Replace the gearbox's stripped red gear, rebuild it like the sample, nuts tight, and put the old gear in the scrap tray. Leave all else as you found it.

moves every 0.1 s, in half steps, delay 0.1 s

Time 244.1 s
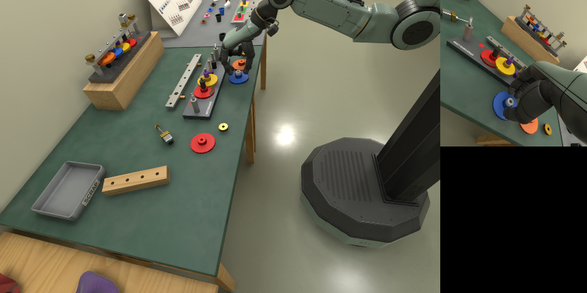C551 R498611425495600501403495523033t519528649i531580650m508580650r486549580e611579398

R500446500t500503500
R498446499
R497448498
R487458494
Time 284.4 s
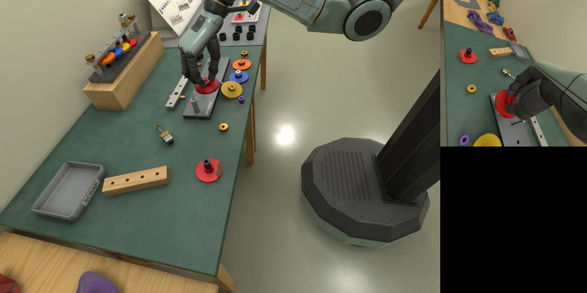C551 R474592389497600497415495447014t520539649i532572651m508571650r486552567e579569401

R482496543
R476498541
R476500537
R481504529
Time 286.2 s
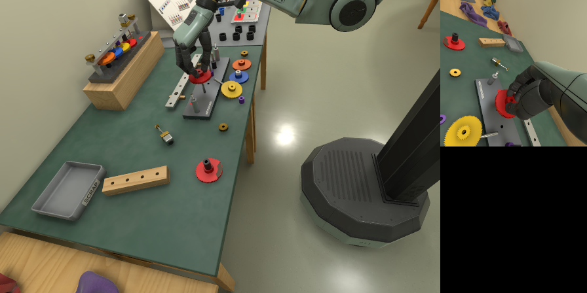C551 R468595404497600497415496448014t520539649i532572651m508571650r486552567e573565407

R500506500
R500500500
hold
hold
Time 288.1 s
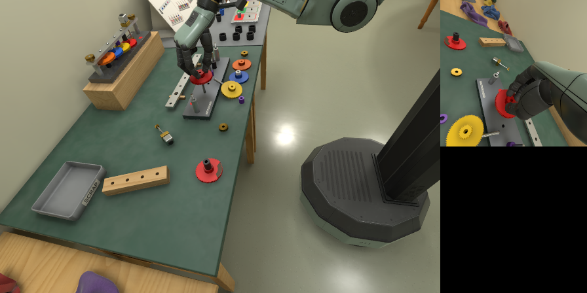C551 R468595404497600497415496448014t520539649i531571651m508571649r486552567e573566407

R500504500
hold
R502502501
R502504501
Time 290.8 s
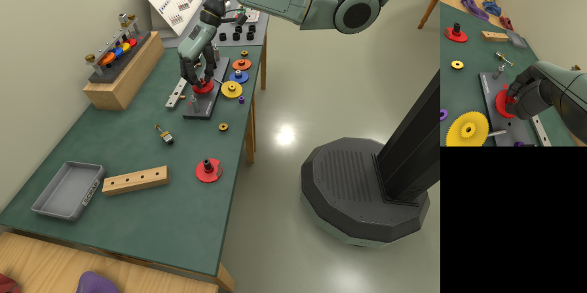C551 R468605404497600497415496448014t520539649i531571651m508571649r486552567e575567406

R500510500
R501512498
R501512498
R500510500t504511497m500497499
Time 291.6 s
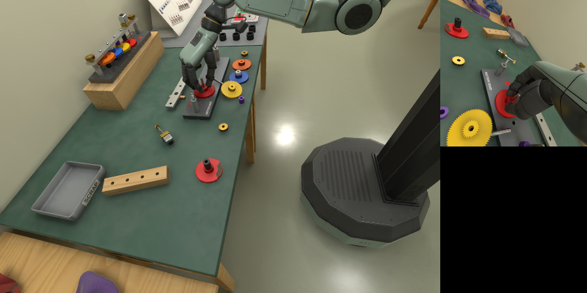C551 R469609404497600497415496448014t521539649i532572651m508571650r486552567e576568406

R500502500
R498502499
R501506498
R501506498
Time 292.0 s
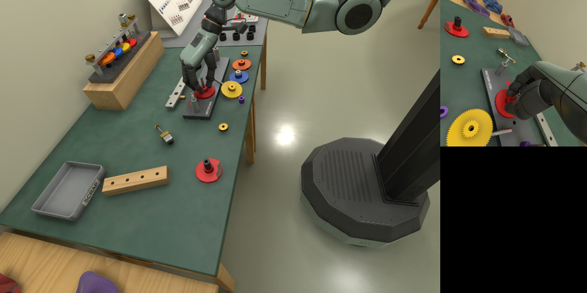C551 R468610404497600497415496448014t521539649i532572651m508571650r486552567e576568406

R501506498
R502508497t502511497
R500500500
R501500498
hold
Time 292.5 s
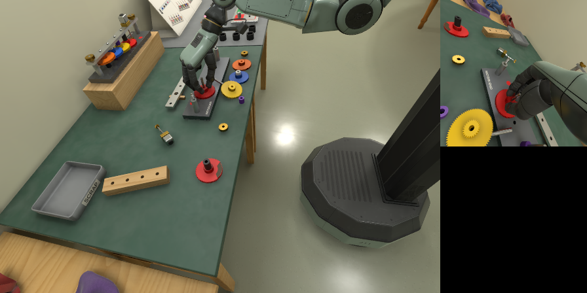C551 R468610404497600497415496448014t520539649i531572651m508571650r486552567e576568406

hold
hold
hold
Rt502509498i498493498m500498499
Rt501503499i499497499m500499499
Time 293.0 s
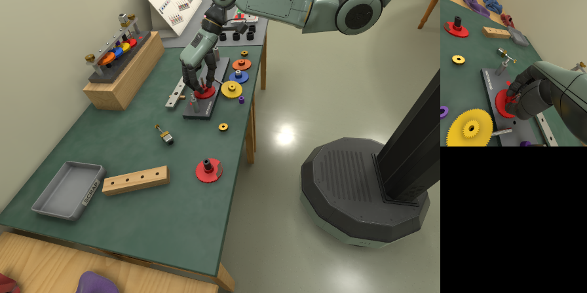C551 R468610404497600497415496448015t520538649i531572651m508572650r486552567e576568406

Rt500499500i500501500m500501500
hold
Ri500501500m500501500
Rt500499500i500501500m500501500
Rt501497500i500503500m500503500
Rt501493500i500507500m500507500r500499503
Rt500492500m500508500r500497507
Rt500493499i500504499m500505500r500497509
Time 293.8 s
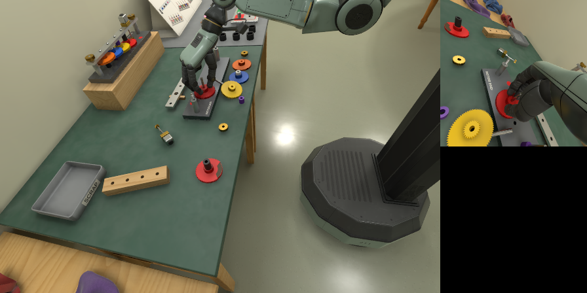C551 R469610404497600497415496447025t520534649i531578651m508578650r486551569e576568406

Rt499495499m500501500r500498508
Rr500500505
Rt500501500i499500500r500500503
Rt500503501r500500502
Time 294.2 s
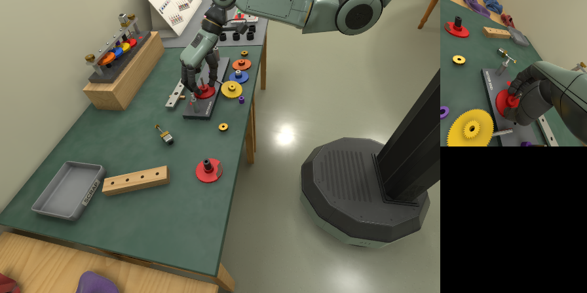C551 R469610404497600497415496447033t520528648i531580650m508580650r486548578e576568406

hold
Rt500503501
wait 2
R500494500
R500484500
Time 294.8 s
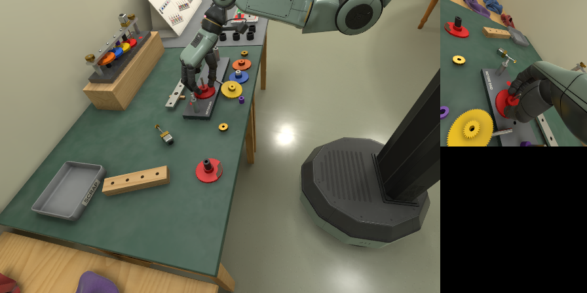C551 R469610404497600497415496448030t520531649i530580650m508580650r486548579e576568406

R499468502
R501454503
R500444500
R501442496
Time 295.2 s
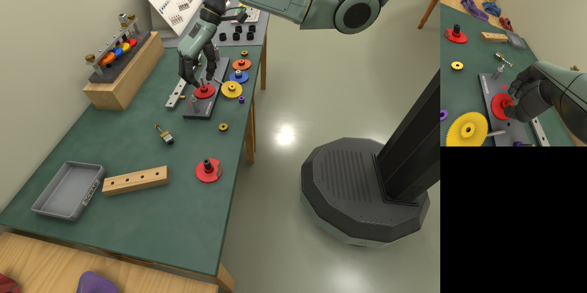C551 R469602404497600497415496448029t520532649i530580650m508580650r486548579e575567406

R504450483
R505464470
R509480456
R513492444
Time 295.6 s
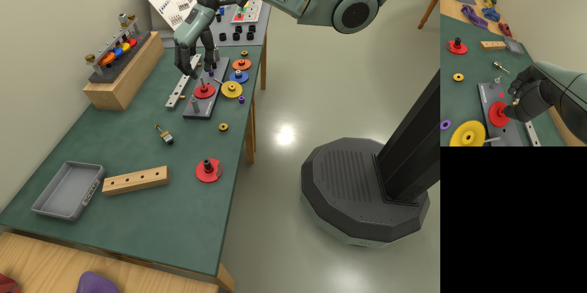C551 R469592400497600497415496448029t520532649i530580650m508580650r486548579e574566405

R514500438
R515502436
R516500434
R519498434
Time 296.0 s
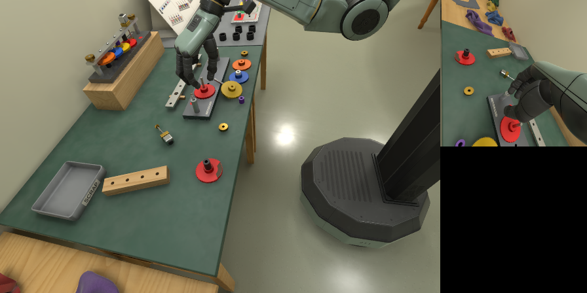C551 R473592386497600497415496448029t520532649i530580650m508580650r486548579e577568400

R518500433
R512502434
R506504435
R503506433
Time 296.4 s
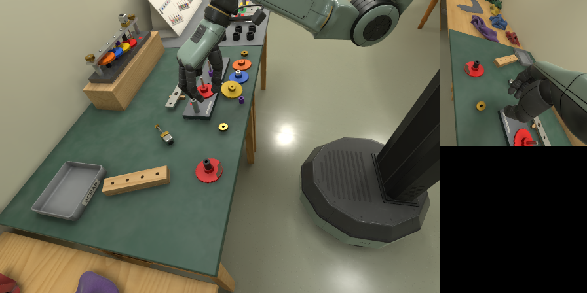C551 R476592371497600497415496448029t520532649i530580650m508580650r486548579e580570394

R500508433
R499508435
R497506438
R497506438
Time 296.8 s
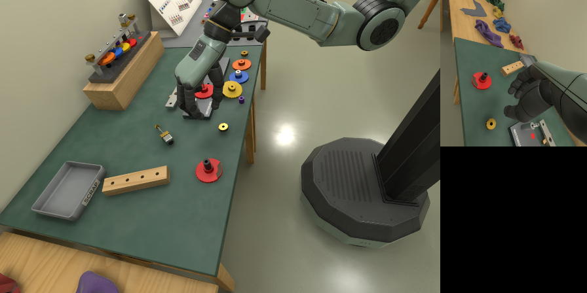C551 R476593356497600497415496448029t520532649i530580650m508580650r486548579e580570389

R498506437
R496506436
R496506436
R495506437
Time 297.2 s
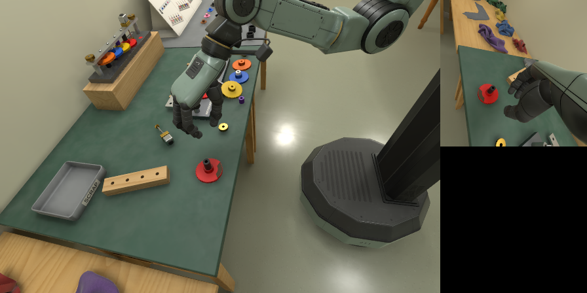C551 R475595342497600497415496448029t520532649i530580650m508580650r486548579e578569384

R497510443
R497516450t500502499i500499500m500499500
R498526466t500504499
R498534482t500507498i500498499m500498499r500500498
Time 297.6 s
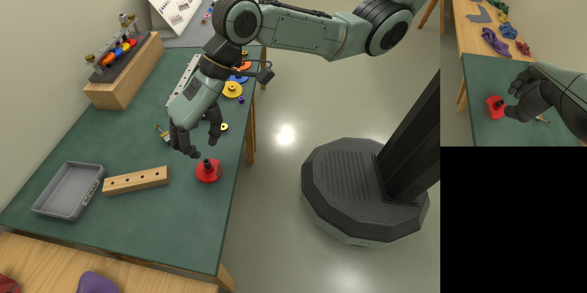C551 R474598329497600497415496447028t520533649i530580650m508580650r486548579e577567378

R498532492t499501500i500498500m500498500r500500501
R501524496t500501500i500499500m500499500r500501500
R501514498t500503500i500498500m500498500r500501498
Rt500498500i501500500m500500501r500500501
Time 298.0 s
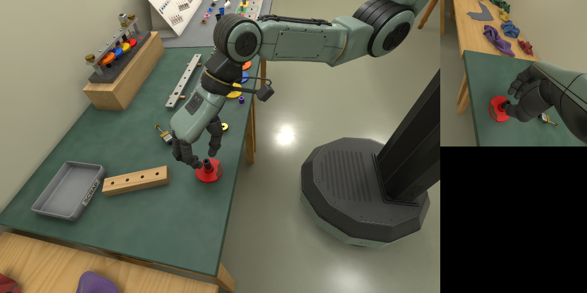C551 R474604328497600497415496448023t520536648i530578650m508578649r486549579e577567378

Rr500499501
hold
Rt500499501
Rm500500499
R500502500i499500500m500499499
R502504501
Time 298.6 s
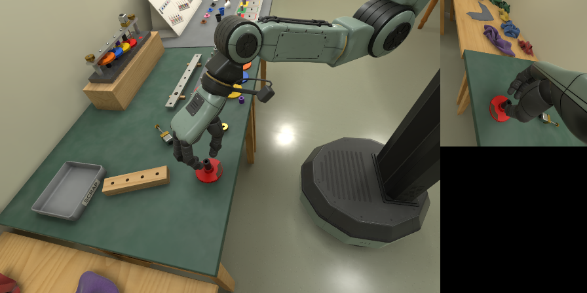C551 R474605328497600497415496448024t519534649i531578650m508578650r486548580e578568378

R502508501t500502499i500501500
R500512500t500501499i500499500
R499516502t500501500i500498500m500499500
R499518502t500503500i500499500r500500499
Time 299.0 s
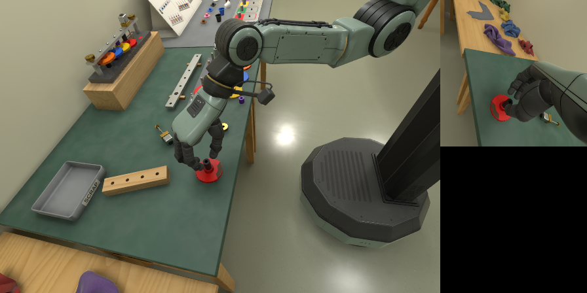C551 R474606328497600497415496448023t520536648i531578650m508577650r486548580e578568378

R500516500t500499500r500501500
R501512498t500501500r500501500
Rt500504499i500498500m500498500r500500498
R500502500t500499500i500501500m500501500r500499500
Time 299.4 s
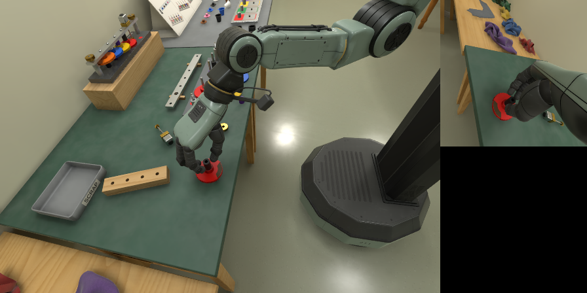C551 R474610328497600497415496448021t519536648i531577650m508577649r486549580e579568378

Rt500502500i500499500m500499500r500500499
Rt500498500r500500501
R500500500t500503500i500496500m500496500r500500501
Rm500496500
Ri500496500m500496500
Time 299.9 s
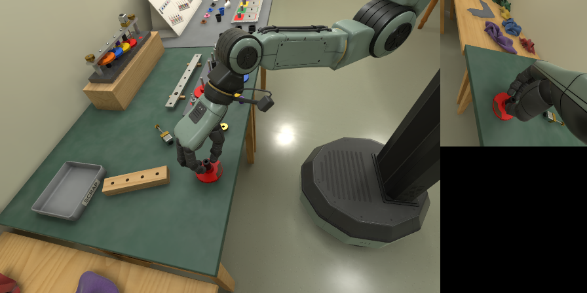C551 R474610328497600497415496448016t520539648i531574650m508574650r486548579e579568378

Rt500503500i500496500m500496500
Ri500496500m500495500
Rt500498500i500496500m500501500
Rt500501500i499500500m500499500
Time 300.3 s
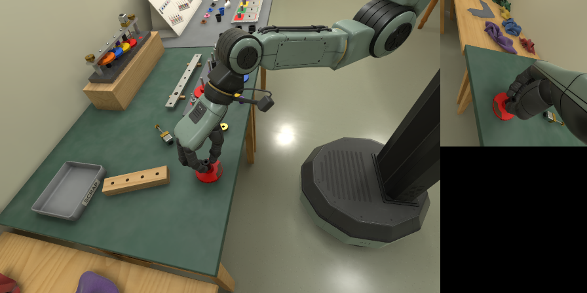C551 R474610328497600497415496448011t520540649i531570650m508570650r486548580e579568378

Rt500505499i499500500m500498499r500501497
Rt500505499m500498499r500500496
Ri500499499m500498499
Ri500498499r500500497
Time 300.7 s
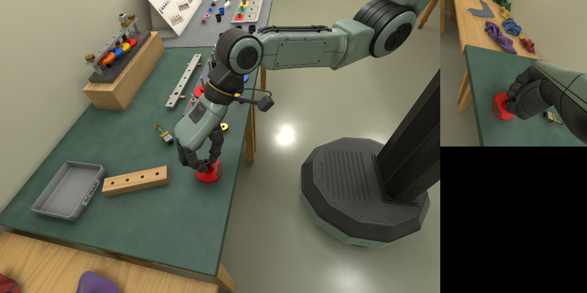C551 R474610328497600497415496448011t520541648i530571650m508570650r486549576e579568378

hold
Rr500501498
hold
R500492500
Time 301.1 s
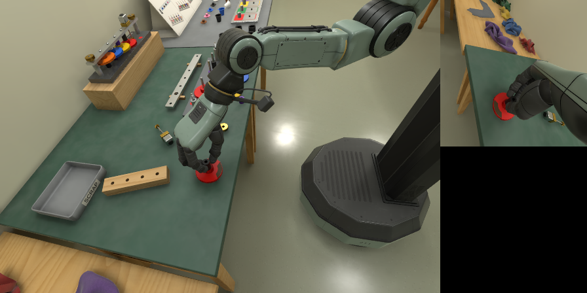C551 R474610328497600497415496448010t519541648i530570650m508570650r486549574e579568378

R502484501
R501474503
R500466507
R500466522
